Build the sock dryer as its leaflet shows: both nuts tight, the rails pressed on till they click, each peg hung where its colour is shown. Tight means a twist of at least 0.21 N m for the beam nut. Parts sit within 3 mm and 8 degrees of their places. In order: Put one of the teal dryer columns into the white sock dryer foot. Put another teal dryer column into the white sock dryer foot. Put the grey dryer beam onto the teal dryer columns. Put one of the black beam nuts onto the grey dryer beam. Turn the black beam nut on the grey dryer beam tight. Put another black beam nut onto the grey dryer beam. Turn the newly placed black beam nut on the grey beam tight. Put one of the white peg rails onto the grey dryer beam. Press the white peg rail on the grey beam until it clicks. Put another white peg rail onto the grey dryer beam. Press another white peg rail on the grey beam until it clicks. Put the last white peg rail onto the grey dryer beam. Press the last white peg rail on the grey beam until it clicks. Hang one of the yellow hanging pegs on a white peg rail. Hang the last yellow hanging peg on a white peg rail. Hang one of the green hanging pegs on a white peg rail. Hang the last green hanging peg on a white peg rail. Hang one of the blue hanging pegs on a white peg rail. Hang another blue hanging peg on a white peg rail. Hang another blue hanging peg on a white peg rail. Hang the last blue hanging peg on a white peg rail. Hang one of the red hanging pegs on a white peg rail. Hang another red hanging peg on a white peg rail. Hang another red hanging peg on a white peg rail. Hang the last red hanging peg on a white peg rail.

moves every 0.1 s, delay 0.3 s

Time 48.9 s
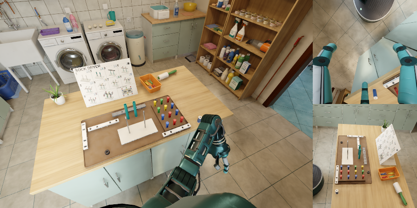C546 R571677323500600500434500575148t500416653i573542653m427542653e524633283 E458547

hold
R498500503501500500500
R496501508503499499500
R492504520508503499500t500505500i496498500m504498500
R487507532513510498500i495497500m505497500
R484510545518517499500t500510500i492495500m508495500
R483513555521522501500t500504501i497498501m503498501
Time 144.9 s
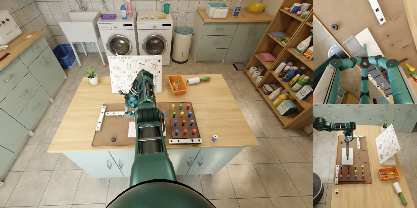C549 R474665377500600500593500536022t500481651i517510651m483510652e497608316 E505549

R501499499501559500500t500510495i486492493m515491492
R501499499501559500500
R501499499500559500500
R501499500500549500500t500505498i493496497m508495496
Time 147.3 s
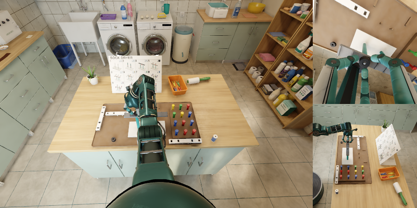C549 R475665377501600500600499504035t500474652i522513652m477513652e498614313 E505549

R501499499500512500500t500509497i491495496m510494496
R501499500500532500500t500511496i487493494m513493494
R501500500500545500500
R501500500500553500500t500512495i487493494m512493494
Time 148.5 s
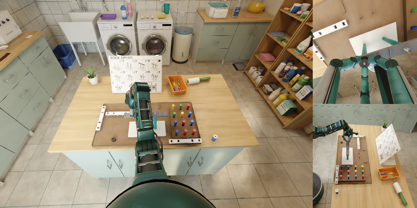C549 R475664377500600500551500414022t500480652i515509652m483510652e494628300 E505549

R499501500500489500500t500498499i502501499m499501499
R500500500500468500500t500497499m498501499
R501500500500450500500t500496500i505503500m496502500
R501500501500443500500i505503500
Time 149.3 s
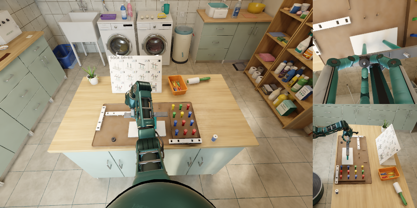C549 R475665377501600500589500454035t500474652i522513652m478513652e497621307 E505549

R500499501500455500500t500503499i496498499m504498499
R500499501500469500500t500499500i499499500m501499500
R500499500500485500500t500504498i497498498m504498498
R500500500500508500500t500510497i491495496m511494495
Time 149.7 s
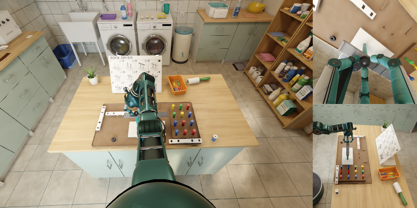C549 R475664378500600500598500522028t500478653i520511652m481511652e498610315 E505549

R500501500500529500500t500510497i490494496m511493495
R501500500500543500500t500510497i490494496m512493495
R501500500500552500500t500511496i489494495m514492494
R501501500500557500500t500512494i487493493m515491492
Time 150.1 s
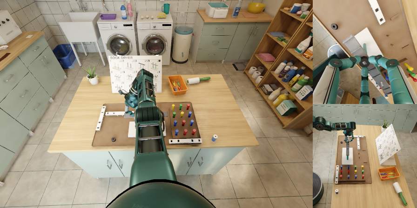C549 R475664378500600500592500538023t500480652i516509651m482510652e497607317 E505549

R500501500501558500500t500514494i486492492m517490491
R500501500501559500500
R500500500500559500500t500513494
R499500500500552500500t500508496i490495495m512493494
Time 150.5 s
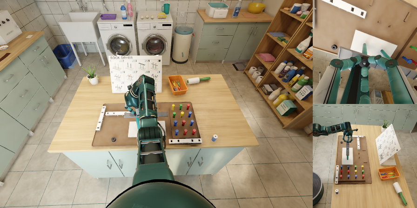C549 R475664378500600500593499464022t500481652i516509651m483510652e497622306 E505549

R499500500501532500500t500502499i498499499m503498499
R499500500501513500500t500499500i501500500m499500500
Rt500498500m499501500
R499500500500493500500t500498500i501501500m499501500
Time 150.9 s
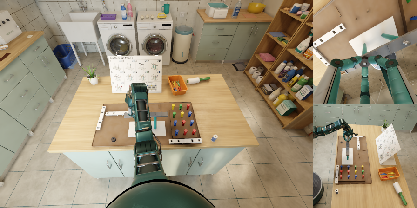C549 R475664377500600500542500409022t500481652i516509652m483510652e493628300 E505549

R500501500499472500500t500497500i501501500m498501500
R500501500499453499500t500495500i504502500m496502500
R500500501500444500500i505503500
R500500500500442501500t500497500i504502500
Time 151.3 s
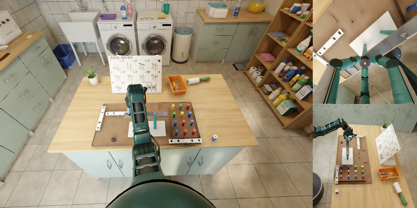C549 R474664377500600501540501408026t500479652i518511652m481511653e493628300 E505549

R501500500500442501500
R501500500500443501500t500504500i497498500m504497499
R500500501500447500500t500510500i492495500
R500499501500451500500i491495500m505497499
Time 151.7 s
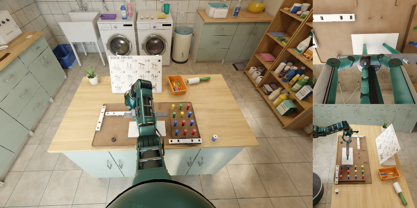C549 R474665377501600500591499460036t500474652i523513652m477513653e497622306 E505549

R500499500500466500500t500505500i496498500m504498500
R501499499499484500500t500502499m501500500
R501500499499509500500t500507497i494496497m507496497
R501500500500530500500t500512494i487492493m513492493
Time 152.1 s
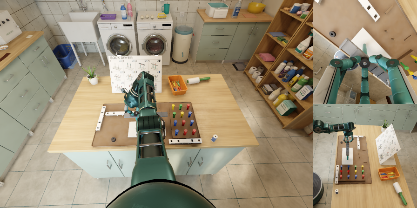C549 R474665378500600501591500542024t500480653i517510653m481511652e497603319 E505549

R502500499500544500500t500515493i484491491m516491491
R502500499500552500500
R501499499500558500500i486492492
R501499498501560500500
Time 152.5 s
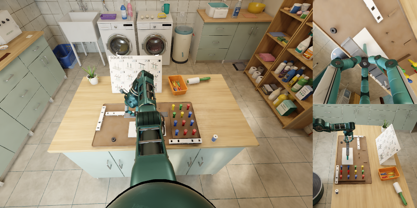C549 R474665378500600500597500522022t500481653i516509652m482510652e498611314 E505549

R501499498501560500500
R501499499501559500500
R500498499501551500500t500508497i491495496m509495496
R500498499501531500500t500501499i499499499m502499499
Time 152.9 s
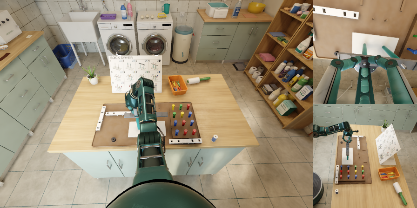C549 R475665377500600500583500444021t500481653i515509652m482510652e496625303 E505549

R500499500501513500500t500499500i501500500m499500500
Rt500499500i501501500m499501500
Rt500498500i501501500m499501500
Rt500498500i502501500m498501500
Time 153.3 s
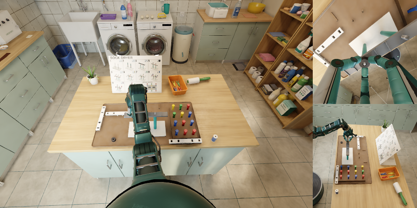C549 R475665377500600500539500408023t500480653i516509652m482511652e494628300 E505549

Rt500494500i505503500m495503500
Ri505503500
Rm498501500
hold
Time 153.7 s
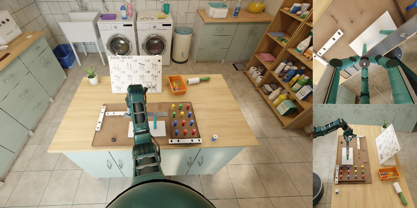C549 R475664377500600501537501407030t500477653i519511652m478512652e493628299 E505549

R500500499499485500500i501501500
R499500500499463499500
R500500501500448500500
R500500501500443501500
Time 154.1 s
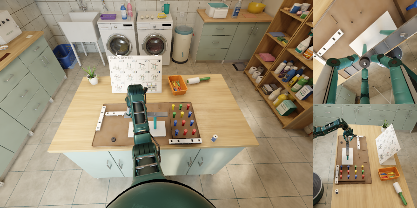C549 R475664377500600500538500408037t500473653i522513652m476514652e493628299 E505549

R500500501500442501500
R500499500500442501500t500502499
R500499500500444501500t500507499i495497500m505497500
R500499500500448500500t500511499i491495500m510494500
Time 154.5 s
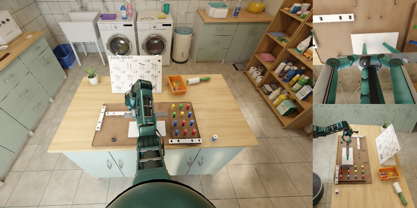C549 R474665377501600500591499458037t500473653i523513652m476514652e497623305 E505549

R500499500500456500500t500501500i498499500m502499500
R500499500500473500500t500504498i495497497m505497497
R500500500500494500500t500508496i490494494m509495494
R500500499500518500500t500511495i486492493m513492493
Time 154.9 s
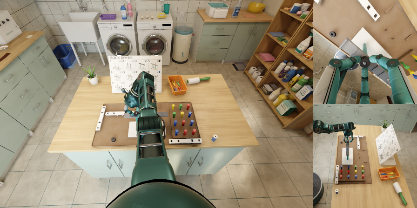C549 R475665378500600501592499540025t500479653i518511653m482510653e497605318 E505549

R500500499500536500500t500508496i489494494m511494494
R500500499500548500500
R500499499500555500500t500509496i488493494m512493494
R500499499500558500500
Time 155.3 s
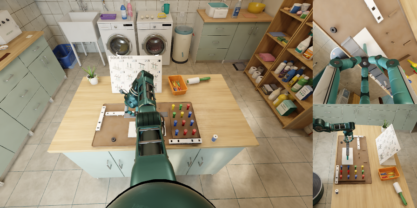C549 R474665377500600500597499524022t500481651i517510651m483510651e497610315 E505549

R500499499501559500500
R500499499501559500500i487493493
R501499499501559500500t500508496i488493494m511494494
R500498499501543500500t500504499i495497498m505497498
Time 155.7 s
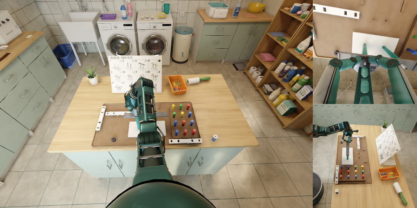C549 R475665377501600499584499446022t500481651i517510651m483510651e497624304 E505549

R500498499501522500500t500499500i501500500m499500500
hold
R500500499500500499500t500498500i501501500m499501500
R500500500500483499500t500498500i501501500m498501500
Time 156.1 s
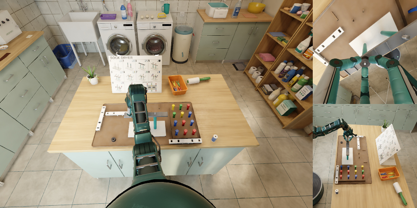C549 R475664377499600500538500407024t500480651i518510651m482510651e494628299 E505549

R500501500500461499500i502501500
R501501501500447500500
R501500502500443500500
R501499502500442500500t500498500
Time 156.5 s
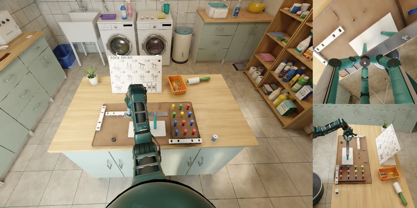C549 R474664377500600500552500414028t500478651i519511652m481511651e494628300 E505549

R500499500499442500500t500499501i501501501m499501501
R499500500499446501500t500502501i496498501m503498501
R499500501500451501500i497499501m507496501
R500500501500458501500t500504500i496498500m504498500
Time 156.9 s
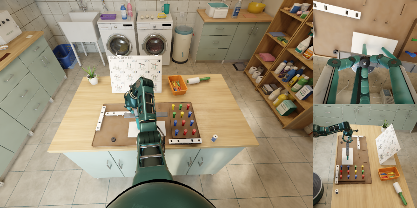C549 R474665377501600500599499490031t500476652i521512652m480512651e497617310 E505549

R500499500500473500500t500505500i496497500m499500500
R499499500500491500500t500502499i497498499m505497498
R500500500500515500500t500506497i492495496m512493495
R501499500500533500500t500508496i489494494m515491493
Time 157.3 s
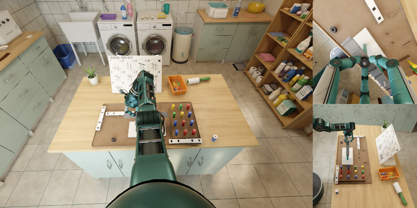C549 R474665378500600500590500544025t500479653i518510653m482511653e497604319 E505549

R500499499500544500500t500509496i489494494m515491492
R500499499500551500500i491495495m513492493
R500499499500557500500t500510495i489494494m514492492
R499499499500559500500t500509496i491495496m512493494
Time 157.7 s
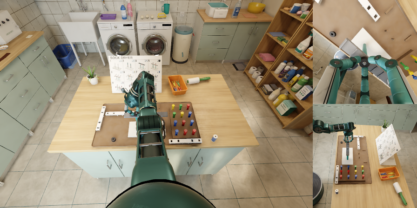C549 R474665378500600500598500519022t500480652i516509652m483510653e497608316 E505549

R499499499501559500500
R499500499501559500500t500510496i490494495m514491493
R499500500501549500500t500506498i494497497m508495496
R499500500500528500500t500501500i498499499m501500500
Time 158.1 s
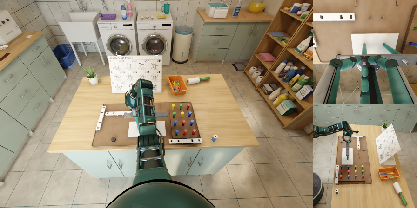C549 R475665377500600500575499434022t500480652i516509652m483510653e496625303 E505549

R500500501500511500500t500499500i499500499m498501500
R501500501500503500500t500498499i500500499m498501500
Rt500497500i500500499m498501500
Rt500497500i501501500m498501500
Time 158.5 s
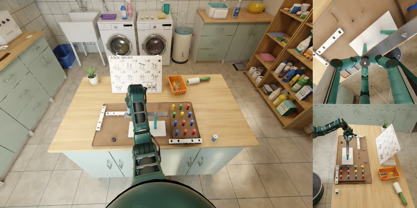C549 R475664377500600500537500407025t500479652i518510653m482510653e494628300 E505549

Rt500496500i504502500m495503499
Rt500497500i504503500m496502499
hold
R500500500500498500500
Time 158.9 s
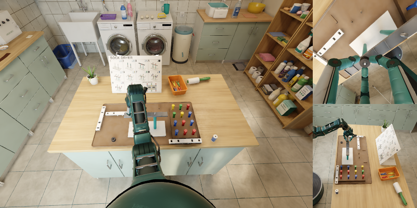C549 R474664377500600500537500407029t500476652i519511652m480512653e493628300 E505549

R500500499500483500500
R500500499500466499500t500499500
R501500500500456500500
R501500501500454500500
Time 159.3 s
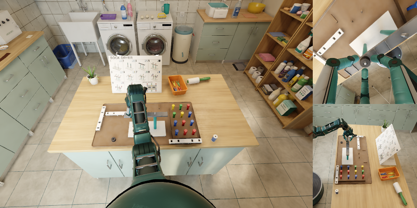C549 R474664377500600500540500408036t500474652i522513652m476514652e493628300 E505549

R501500501500454500500
R500499501500454500500
R500499501500454501500
R500499500499454501500t500501500i499500500m501499500
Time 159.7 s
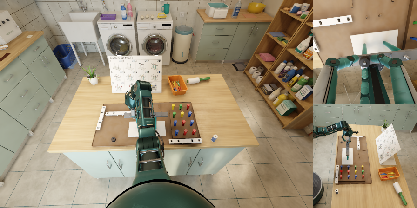C549 R475665377501600501586500449037t500473652i522513652m476514652e496624304 E505549

R500500500499454500500t500507500i494497500m506497500
R500500501500456500500t500511500i491495500m509495500
R499500500500469500500t500511500i491495500m510494500
R499500500500485500500t500503498i495497497m505497497
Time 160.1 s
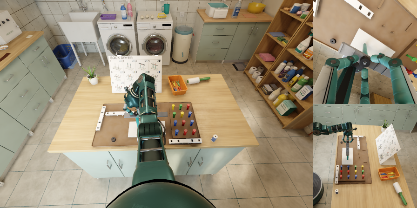C549 R475665378500600500598500521034t500475652i521512652m478513652e497610316 E505549

R500500499500508500500t500511493i484491490m517490489
R501501499500529500500t500520487i474485481m527484480
R501500500500542500500t500521488i473484481m529483480
R501499500500548500500i473484481
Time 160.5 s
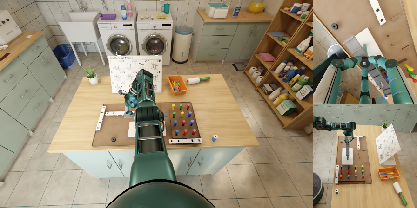C549 R474665378500600500588500547023t500480652i517510652m482511653e496601320 E505549

R501499499500551500500
R501499499501552500500
R501499500501553500500i472484480m526485482
R499500500500552501500
